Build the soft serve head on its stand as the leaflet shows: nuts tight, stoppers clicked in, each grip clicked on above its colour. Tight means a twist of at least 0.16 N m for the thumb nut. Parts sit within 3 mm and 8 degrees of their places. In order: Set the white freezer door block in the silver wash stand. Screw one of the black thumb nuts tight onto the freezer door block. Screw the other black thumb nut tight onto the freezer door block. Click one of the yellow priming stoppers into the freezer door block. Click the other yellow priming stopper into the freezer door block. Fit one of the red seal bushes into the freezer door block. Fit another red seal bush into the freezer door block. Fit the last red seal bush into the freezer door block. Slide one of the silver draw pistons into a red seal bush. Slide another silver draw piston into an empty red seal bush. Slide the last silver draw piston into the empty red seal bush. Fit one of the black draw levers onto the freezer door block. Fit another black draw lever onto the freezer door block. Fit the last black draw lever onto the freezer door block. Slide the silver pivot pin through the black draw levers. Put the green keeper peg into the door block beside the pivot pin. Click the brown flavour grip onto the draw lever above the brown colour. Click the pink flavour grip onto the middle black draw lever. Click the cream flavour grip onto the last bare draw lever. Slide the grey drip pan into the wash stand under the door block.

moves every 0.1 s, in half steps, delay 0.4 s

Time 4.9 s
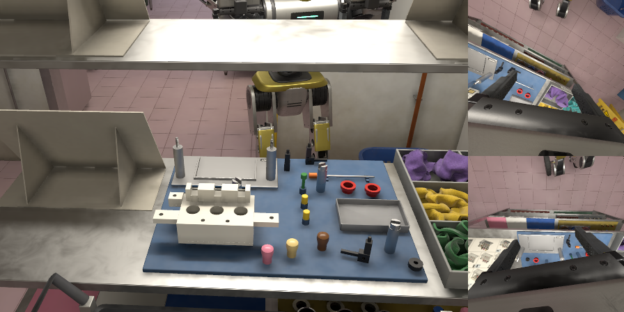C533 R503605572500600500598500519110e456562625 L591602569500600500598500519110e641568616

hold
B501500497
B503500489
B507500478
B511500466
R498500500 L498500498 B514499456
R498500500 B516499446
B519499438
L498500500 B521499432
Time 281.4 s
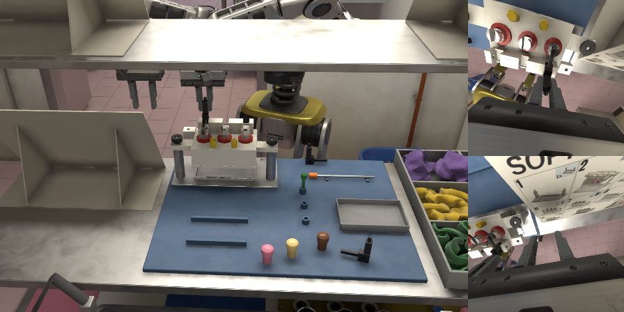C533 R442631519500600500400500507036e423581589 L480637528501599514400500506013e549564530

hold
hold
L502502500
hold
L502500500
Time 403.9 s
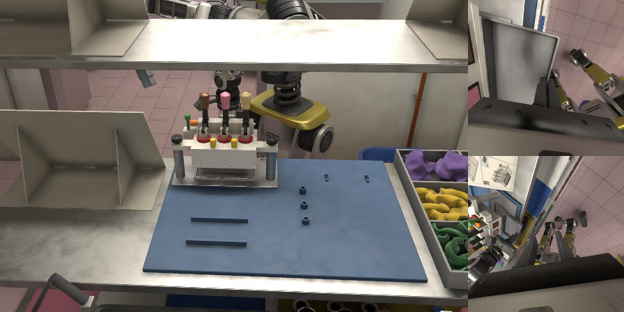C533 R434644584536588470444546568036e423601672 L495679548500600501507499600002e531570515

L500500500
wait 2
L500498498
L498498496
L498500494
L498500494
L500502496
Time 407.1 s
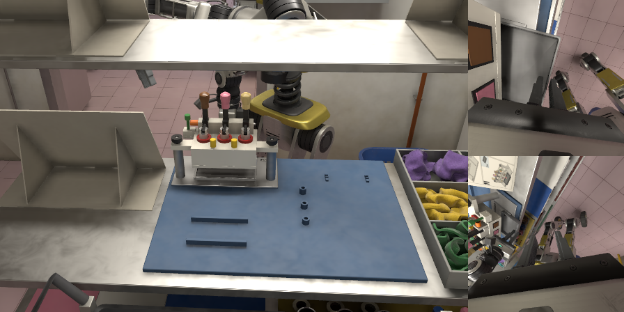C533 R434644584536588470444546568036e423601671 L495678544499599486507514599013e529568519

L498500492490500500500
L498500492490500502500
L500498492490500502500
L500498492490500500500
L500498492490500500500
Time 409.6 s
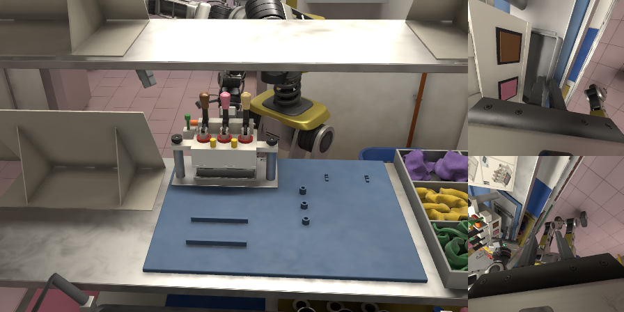C533 R434644584536588470444546568036e423601672 L494677533496582443505557582013e519575526

L500500496496500500500e498510494
hold
hold
hold
L502500500498500500500
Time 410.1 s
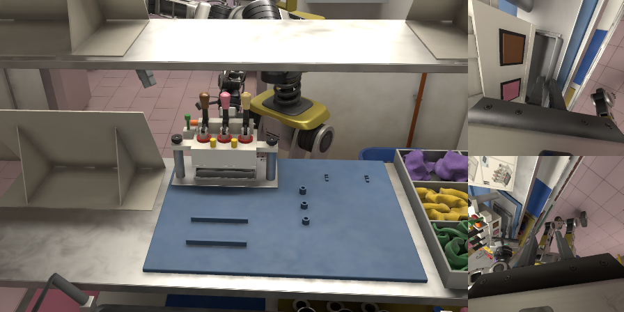C533 R434644584536588470444546568036e423601672 L494677532495578438505562578013e517578524

L502500498
L500500496498500500500
L500500496496500500500
L498500496e498506500
L498500498496500500500e500512492
L500500496e500516488
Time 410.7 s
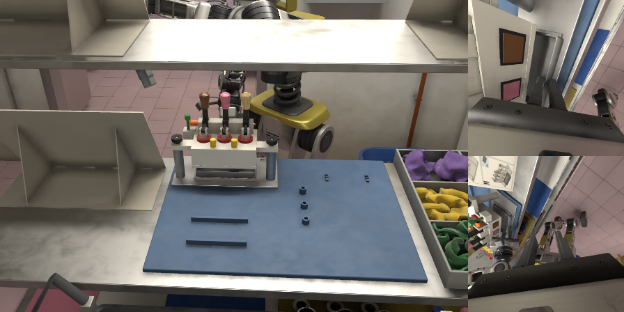C533 R434644584536588470444546568036e423601672 L494677531496578437505563577013e517578524

L500500496496500502500e500514488
hold
L500500498496500500500
hold
hold
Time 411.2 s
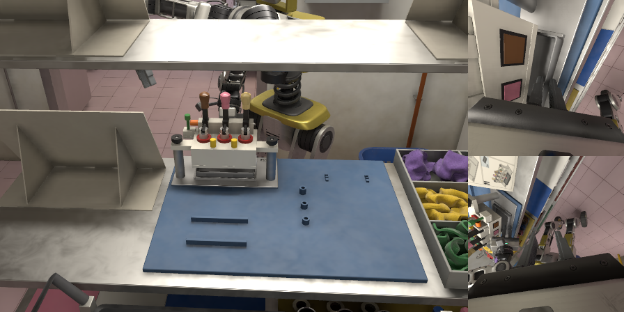C533 R434644584536588470444546568036e423601672 L494677530496576435505566575013e517580523

hold
L500496502
L500492508
L502488514
L501482518
L501476522
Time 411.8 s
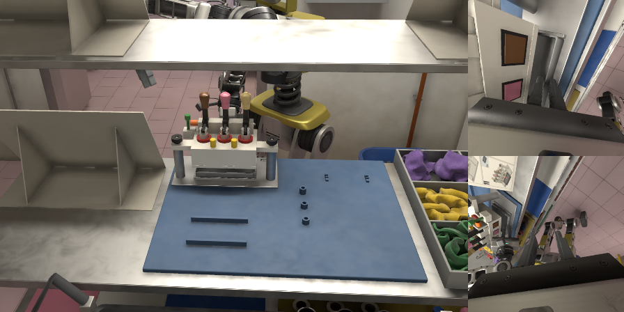C533 R434644584536588470444546568036e423601672 L494677530495574433505567574013e516582523

L503472526
L503468530502500500500
L503466532504500500500
L503466532510500498500
L505470530514500498500
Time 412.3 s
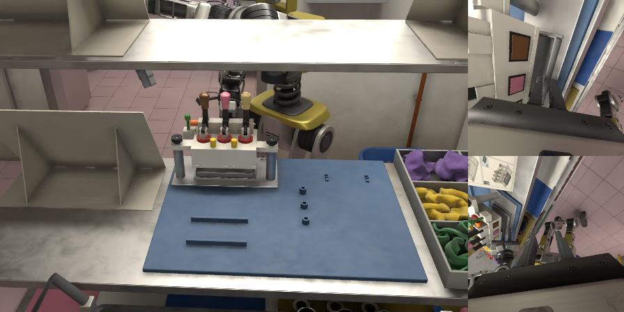C533 R434644584536588470444546568036e423601671 L494672534495574433505567574013e516579525

L505480518512500500500
hold
L500500502
hold
hold
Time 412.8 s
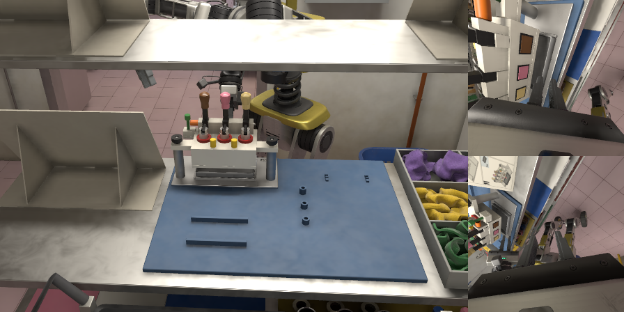C533 R434644584536588470444546568036e423601671 L496663543495579439505561579013e520574524

hold
L504488512510500498540
L507476526520500499540
L509470532524500499540
L507468534526500497528
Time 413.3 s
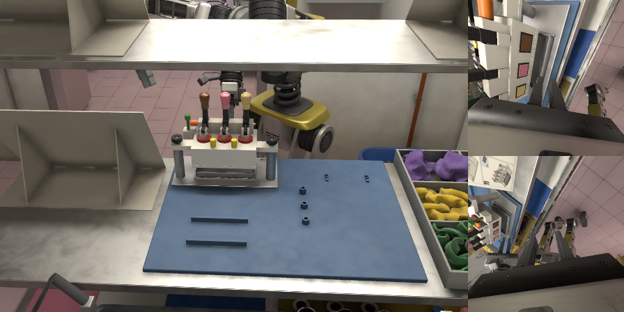C533 R434644584536588470444546568036e423601672 L496663543495580440505560580013e520574524

L507468534526500497500
L507468534526500499500
L509468532524500499500
L509466532524500499500
L507468530522500497500
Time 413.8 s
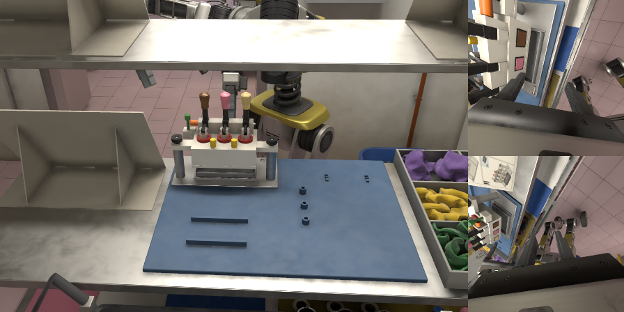C533 R434644584536588470444546568036e423601672 L498655551497591458506542591080e528572517

L505474526520500497500
L501482520516500499500
L502488512510500500500
hold
hold
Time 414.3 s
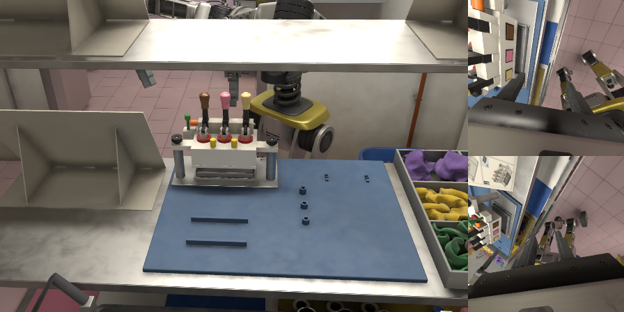C533 R434644584536588470444546568036e423601672 L500647559498597476507524597080e534572513

hold
hold
hold
hold
hold
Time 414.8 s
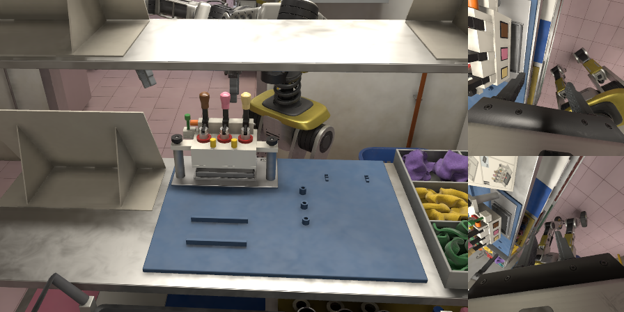C533 R434644584536588470444546568036e423601672 L500645561498598482507518598080e536572511

hold
hold
hold
hold
hold
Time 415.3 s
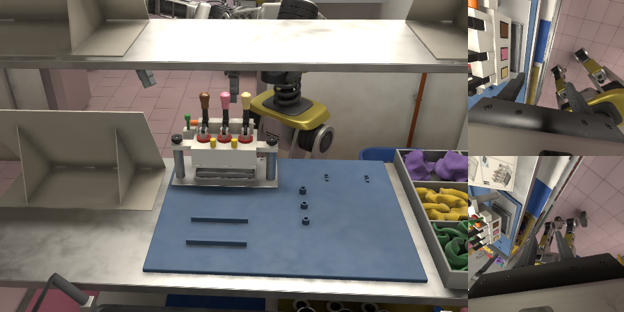C533 R434644584536588470444546568036e423601672 L500645561498598482507518598080e536572511

done
